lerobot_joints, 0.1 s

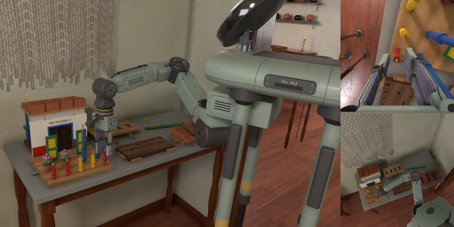R joints 41 116 -85 119 115 -82 172, 602 156 65, 0 0 -100, 100 -9 0, 30. Torso joints 553. Base. Camera -108 941 590, 45 -83 -33, -86 -50 7
{"j1.pos": 41.1, "j2.pos": 115.5, "j3.pos": -85.3, "j4.pos": 119.3, "j5.pos": 114.7, "j6.pos": -81.7, "j7.pos": 172.4, "grip.pos": 25, "t1.pos": 553.0, "forward.pos": 0.0, "left.pos": 0.0, "turn_left.pos": 0.0}

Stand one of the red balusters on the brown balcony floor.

{"j1.pos": 40.6, "j2.pos": 116.5, "j3.pos": -89.5, "j4.pos": 120.7, "j5.pos": 113.4, "j6.pos": -77.2, "j7.pos": 172.5, "grip.pos": 25, "t1.pos": 552.9, "forward.pos": 0.0, "left.pos": 0.0, "turn_left.pos": 0.0}
